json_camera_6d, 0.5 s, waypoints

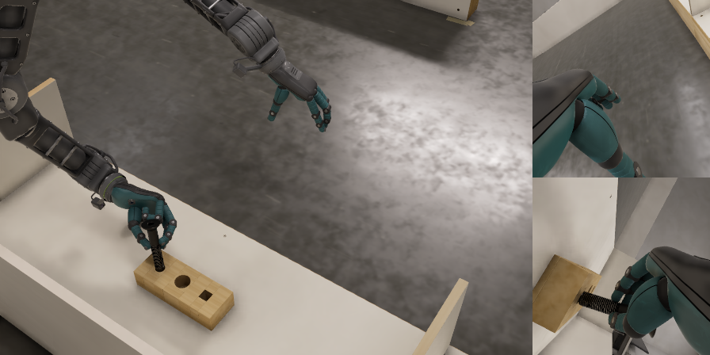R -227 131 1363, 25 81 -54, 97 -16 20, 14, tips 16 34 123, 24 63 125, 7 63 125, -10 43 56. L 68 -124 1485, 3 72 69, -95 -19 24, 96, tips 15 12 123, 21 -106 124, 4 -106 125, -13 -107 122. Camera 1151, -3 -70 -71
{"right": {"position": [-0.227, 0.131, 1.363], "rotation": [-0.070, 0.570, 0.819, 0.967, -0.163, 0.196], "gripper": 0.014, "thumb": [0.016, 0.034, 0.123], "index": [0.024, 0.063, 0.125], "middle": [0.007, 0.063, 0.125], "ring": [-0.010, 0.043, 0.056]}, "left": {"position": [0.068, -0.124, 1.485], "rotation": [-0.303, 0.663, -0.684, -0.953, -0.191, 0.237], "gripper": 0.096, "thumb": [0.015, 0.012, 0.123], "index": [0.021, -0.106, 0.124], "middle": [0.004, -0.106, 0.125], "ring": [-0.013, -0.107, 0.122]}}

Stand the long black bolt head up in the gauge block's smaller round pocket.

{"right": {"position": [-0.225, 0.135, 1.359], "rotation": [-0.100, 0.459, 0.883, 0.966, -0.169, 0.198], "gripper": 0.000, "thumb": [0.015, 0.049, 0.117], "index": [0.023, 0.056, 0.123], "middle": [0.006, 0.057, 0.122], "ring": [-0.010, 0.043, 0.056]}, "left": {"position": [0.068, -0.125, 1.485], "rotation": [-0.304, 0.663, -0.684, -0.952, -0.192, 0.238], "gripper": 0.096, "thumb": [0.015, 0.012, 0.123], "index": [0.021, -0.106, 0.124], "middle": [0.004, -0.106, 0.125], "ring": [-0.013, -0.107, 0.122]}}
